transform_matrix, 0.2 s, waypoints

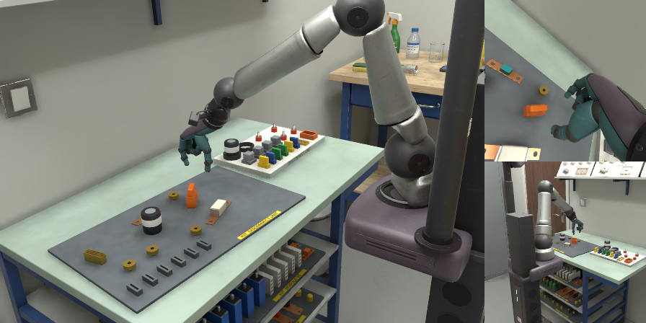R 562 183 116, 0 0 -100, 100 1 0, 38, tips 15 10 124, 15 83 125, 6 43 74, -10 40 66, -22 39 60. Base. Camera -256 1037 654, 56 -72 -41, -80 -60 -4
matrix: -0.009 1.000 -0.002 0.562 1.000 0.009 0.000 0.183 0.000 -0.002 -1.000 0.116; gripper: 0.038; thumb: 0.015 0.010 0.124; index: 0.015 0.083 0.125; middle: 0.006 0.043 0.074; ring: -0.010 0.040 0.066; little: -0.022 0.039 0.060
base: 0.000 0.000 0.000

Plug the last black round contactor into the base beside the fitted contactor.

matrix: -0.009 1.000 0.000 0.562 1.000 0.009 0.002 0.252 0.002 0.000 -1.000 0.116; little: -0.021 0.039 0.059
